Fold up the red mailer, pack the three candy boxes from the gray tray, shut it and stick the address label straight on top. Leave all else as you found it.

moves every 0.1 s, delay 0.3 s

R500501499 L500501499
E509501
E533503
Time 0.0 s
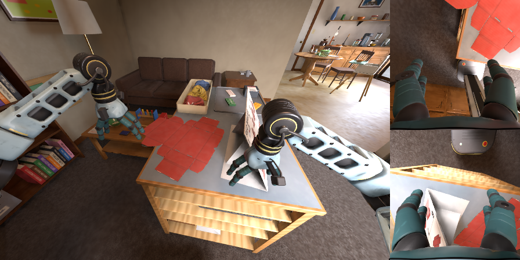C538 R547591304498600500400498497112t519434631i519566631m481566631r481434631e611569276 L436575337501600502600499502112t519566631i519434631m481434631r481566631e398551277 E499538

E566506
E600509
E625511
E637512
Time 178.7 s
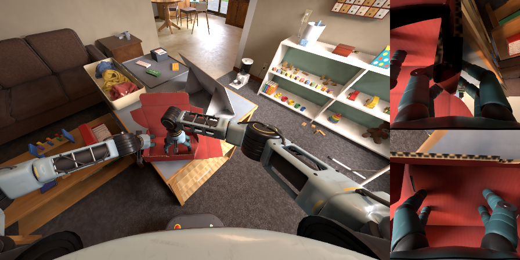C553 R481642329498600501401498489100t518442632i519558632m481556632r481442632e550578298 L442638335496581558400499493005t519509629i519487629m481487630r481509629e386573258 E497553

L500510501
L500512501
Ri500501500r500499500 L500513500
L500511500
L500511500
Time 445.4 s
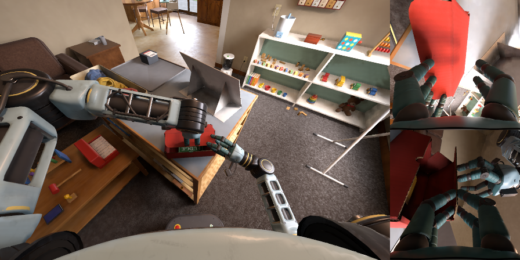C553 R519610318413479544504407464000t518497631i519509631m481506631r481493631e573614218 L497600325494586550493449586073t518545631i519455631m481455631r481545631e426539294 E497553

R500500499492496498500t500501500i500501500m500499500r500499500
R500500499492496498500t500498500i500502500m500502500r500498500
Rt500496500i500504500m500504500r500496500
R499501500t500490500i500506500m500507500r500493500
Rt500491500i500507500m500507500r500493500 L499502500
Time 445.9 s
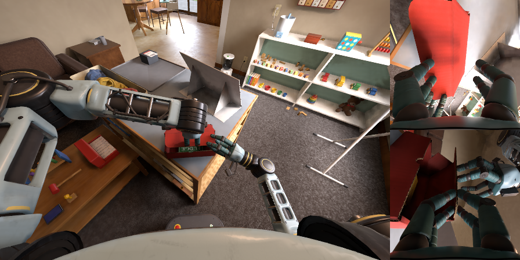C553 R519609318412482543504405468000t519496631i519510631m481507631r481493631e575614218 L497600325494586550493449586073t518545631i519455631m481455631r481545631e426540294 E497553

Rt500494500i500502500m500504500r500497500 Li500501500
Ri500498500
hold
hold
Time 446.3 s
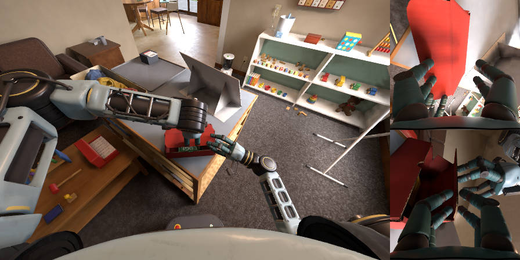C553 R519610318411484542503404472013t519488631i519517631m481513631r481486631e577614219 L497600325494586550493450586074t518545631i519454631m481455631r481545631e426540294 E497553

R506501496
R514501492i500499500
R524502487
R528502485
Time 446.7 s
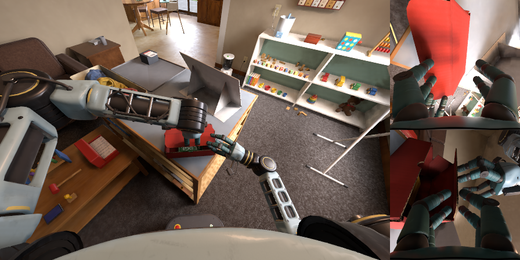C553 R519610318411484542503404472013t519486631i519515631m481514631r481486631e576614219 L497600325494586550493450586074t518545631i519455631m481455631r481545631e426540294 E497553

R525504488498497496500
R518505495496495492500
R513506504493492488500 Li500501500
R512508511492490486500
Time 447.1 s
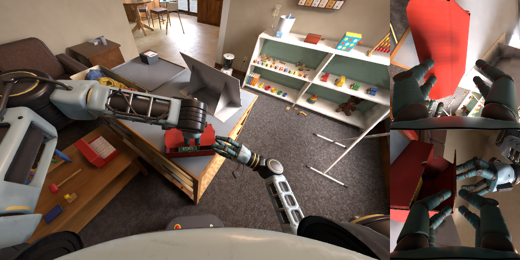C553 R526610315411485542503404472012t519485631i519514631m481514631r481486631e579612216 L497600325494586550493450586074t518545631i519455631m481455631r481545631e426540294 E497553

R513509516491489484500 Li500502500
R513511519491490483500 Li500501500
R512511519491490483500 Lm500501500
R511512519491490483500 Li500499500
